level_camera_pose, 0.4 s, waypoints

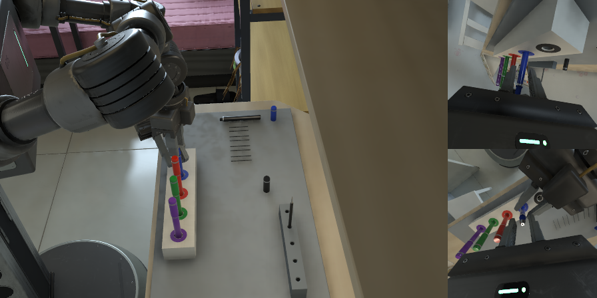R -130 699 735, 0 100 0, 23 0 97, 26. L -135 748 746, 40 48 -78, 89 0 45, 26. Base. Camera 1742, -3 70 72, 100 4 0
R467675434500600500523500597026 L466687436540548422589500545026 B500500500

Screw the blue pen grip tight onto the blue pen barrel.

R467676434500600500523500597000 L466687436540549423589499545026
